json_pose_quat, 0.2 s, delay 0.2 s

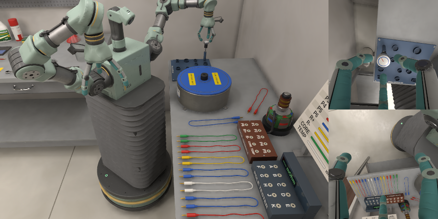R 290 -318 1233, 0 0 -100, 0 100 0, 142, tips 0 -82 147, 71 41 147, -71 41 147. L 148 654 1021, 1 0 -100, 97 -23 1, 54, tips 0 35 147, 30 -17 146, -30 -17 147. Base. Camera 943 -768 1707, -50 60 -63, 78 62 -2
{"right": {"position": [0.290, -0.318, 1.233], "rotation": [0.002, -0.001, -1.000, 0.000], "gripper": 0.142, "thumb": [0.000, -0.082, 0.147], "index": [0.071, 0.041, 0.147], "middle": [-0.071, 0.041, 0.147]}, "left": {"position": [0.148, 0.654, 1.021], "rotation": [0.003, 0.785, 0.619, 0.004], "gripper": 0.054, "thumb": [0.000, 0.035, 0.147], "index": [0.030, -0.017, 0.146], "middle": [-0.030, -0.017, 0.147]}, "base": [0.000, 0.000, 0.000]}

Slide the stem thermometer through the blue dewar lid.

{"right": {"position": [0.290, -0.317, 1.233]}, "left": {"position": [0.148, 0.655, 0.993], "rotation": [-0.001, 0.786, 0.618, 0.002], "thumb": [0.000, 0.035, 0.146], "index": [0.031, -0.018, 0.147], "middle": [-0.031, -0.017, 0.147]}, "base": [0.000, 0.000, -0.001]}
